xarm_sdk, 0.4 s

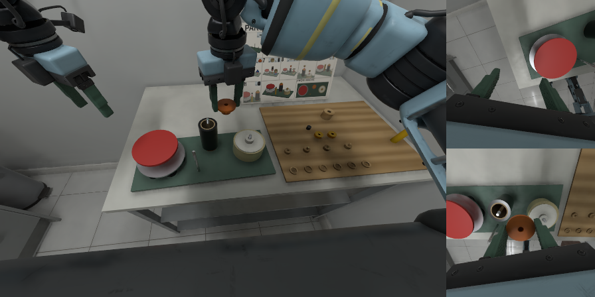R 523 -39 200, 0 0 -100, 26 -96 0, 50. L 509 274 223, 0 0 -100, -47 -88 0, 76. Base. Head -5 54. Camera 204 -6 446, 58 -5 -81, -8 -100 0
right.set_servo_cartesian([522.5, -39.0, 200.1, -179.9, 0.2, 15.3])
right.set_gripper_position(386)
left.set_servo_cartesian([509.2, 273.8, 222.7, -179.9, 0.3, -28.2])
left.set_gripper_position(589)
base.move(0.0, 0.0, 0.0)
head.move(-4.6, 54.4)

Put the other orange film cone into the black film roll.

right.set_servo_cartesian([526.5, 10.5, 183.5, -180.0, -0.2, 17.5])
right.set_gripper_position(333)
left.set_servo_cartesian([509.2, 273.8, 223.0, -180.0, 0.2, -28.2])
base.move(0.0, 0.1, 0.0)
